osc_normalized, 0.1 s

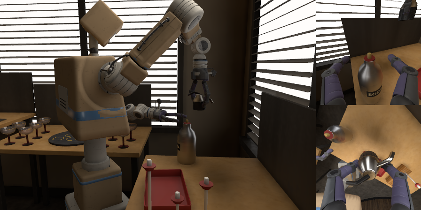R 379 -268 1121, 0 0 -100, -7 -100 0, 42, tips 0 -28 145, 0 30 146. L 431 -69 1007, 54 -84 -7, -84 -54 0, 97, tips 0 57 146, 0 -57 146. Base. Camera -295 -1030 1286, 52 84 -17, 85 -52 -1

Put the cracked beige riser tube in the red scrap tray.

[0.000, 0.000, 0.000, 0.000, 0.000, 0.000, 0.57, 0.000, 0.000, 0.000, 0.000, 0.000, 0.000, 0.006, -0.012, -0.001, 0.000, 0.000, 0.000, -0.51, 0.000, -0.026, 0.000, 0.000, 0.020, 0.000, 0.000, 0.000, 0.000]
